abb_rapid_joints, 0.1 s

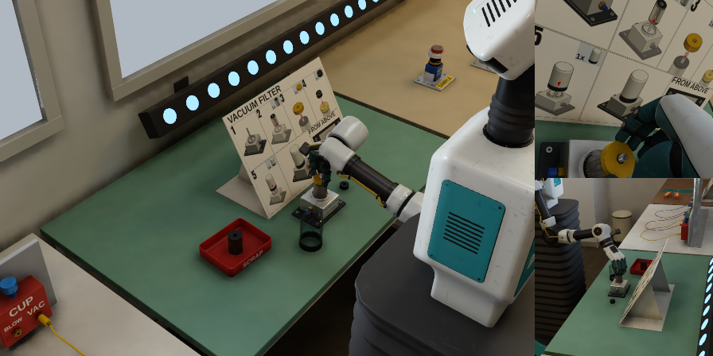R joints 13 6 90 -13 -71 30, 510 -318 116, 0 0 -100, 87 -50 0, 34, tips 14 22 124, 21 71 125, 4 71 125, -13 66 121, -28 68 109. Torso joints 453. Base. Camera -227 793 1161, 50 -60 -62, -77 -64 0
MoveAbsJ [13.3,5.7,90.2,-12.9,-71.3,30.5], vmax, fine, tool0;
g_MoveTo 34.0;
Set_thumb [14.4,22.3,124.4];
Set_index [21.1,71.3,125.2];
Set_middle [3.6,71.2,125.3];
Set_ring [-12.6,66.4,121.1];
Set_little [-28.0,68.4,109.3];
Set_torso [453.1];
Set_base [0.0,0.0,0.0];

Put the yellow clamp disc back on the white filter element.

MoveAbsJ [13.4,5.8,90.1,-12.7,-71.3,30.5], vmax, fine, tool0;
g_MoveTo 39.8;
Set_thumb [14.4,18.9,124.5];
Set_index [21.1,75.1,125.3];
Set_middle [3.6,74.9,125.4];
Set_ring [-12.6,69.9,121.1];
Set_little [-28.0,72.0,109.3];
